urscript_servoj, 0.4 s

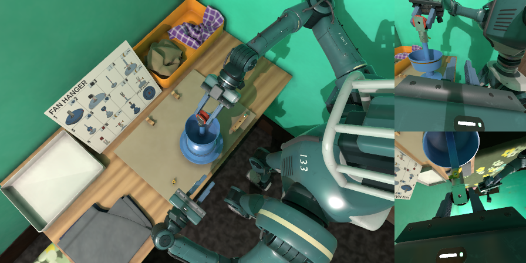R joints 99 34 -89 111 107 -41 170, 417 64 370, 9 78 -62, -99 11 0, 39. L joints -6 31 22 117 130 -98 -69, 293 219 305, -9 -100 0, -99 9 -13, 22. Torso joints 435. Base. Camera 280 296 1059, 17 -25 -95, -82 -58 0
servoj([1.7339, 0.5944, -1.5618, 1.9418, 1.8618, -0.7234, 2.9754]) # right
rq_move(165) # right
servoj([-0.1052, 0.5419, 0.3911, 2.0349, 2.2710, -1.7113, -1.2030]) # left
rq_move(204) # left
set_torso([0.435])
set_base([0.000, 0.000, 0.0000])

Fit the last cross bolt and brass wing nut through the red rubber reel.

servoj([1.7358, 0.5956, -1.5591, 1.9415, 1.8683, -0.7306, 2.9752]) # right
rq_move(130) # right
